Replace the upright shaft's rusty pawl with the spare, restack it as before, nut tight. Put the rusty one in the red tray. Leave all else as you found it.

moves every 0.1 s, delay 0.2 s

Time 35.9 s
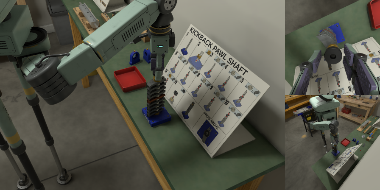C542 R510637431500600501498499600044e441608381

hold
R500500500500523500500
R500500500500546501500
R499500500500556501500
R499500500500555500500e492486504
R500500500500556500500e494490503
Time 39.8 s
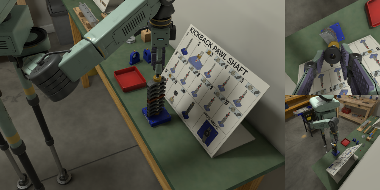C542 R510630429500600500503500600032e442606383

R513500462500534500500
R514501461499536500500e493492501
R514503463499536500500
R513506465499535499500
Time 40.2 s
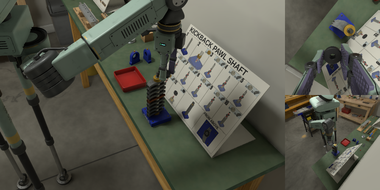C542 R516628415499600501546499589032e440604383

R512512466499535499500
R511516468499535500500
R511522471500535500500
R510526474500535499500
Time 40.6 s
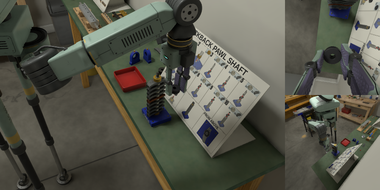C542 R522631399500600500585500552032e439603383

R509529474499535500500
R509530474500535500500
R510531475500536500500
R509531476499535500500
